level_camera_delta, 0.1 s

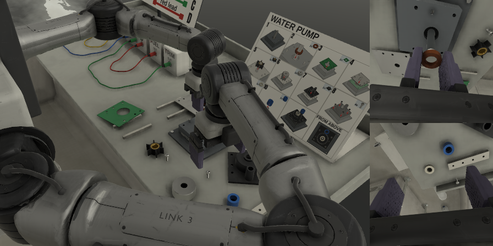R 78 508 524, 0 100 0, 89 0 45, 94. L 59 558 762, 0 100 0, -80 0 -59, 28. Base. Camera 687, 1 64 77, 100 -1 0

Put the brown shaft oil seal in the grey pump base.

L500509500500500500472
